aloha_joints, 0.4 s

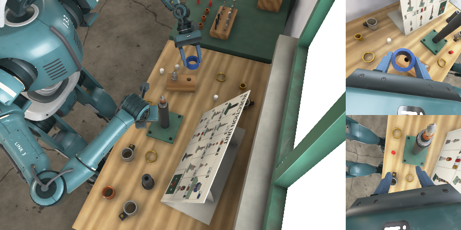R joints 73 32 -76 107 -90 83 -41, 394 -36 192, -13 32 -94, 92 39 1, 64. L joints 65 84 -90 105 -54 31 -61, 453 326 140, 46 -58 -67, -79 -62 0, 57. Torso joints 407. Base. Camera 682 -443 1032, -20 47 -86, 93 36 -2
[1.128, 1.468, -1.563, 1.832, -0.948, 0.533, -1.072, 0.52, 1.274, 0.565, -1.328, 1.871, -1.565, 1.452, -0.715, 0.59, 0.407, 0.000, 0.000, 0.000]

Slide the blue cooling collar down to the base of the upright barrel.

[1.247, 1.372, -1.484, 1.966, -1.119, 0.713, -0.843, 0.43, 1.033, 0.813, -1.293, 1.865, -1.437, 1.310, -1.175, 0.59, 0.407, 0.000, 0.000, 0.000]
